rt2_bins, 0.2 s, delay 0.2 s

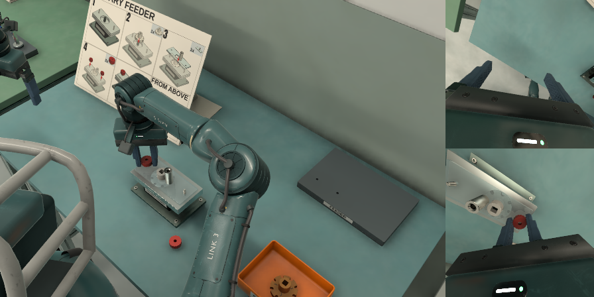R 463 53 84, 0 0 -100, -39 92 0, 26. L 472 396 179, 0 0 -100, 0 -100 0, 110. Base. Camera -116 -350 874, 63 23 -74, 35 -94 0

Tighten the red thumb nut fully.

0 128 128 128 128 128 69 217 128 128 128 128 128 128 0 128 128 128
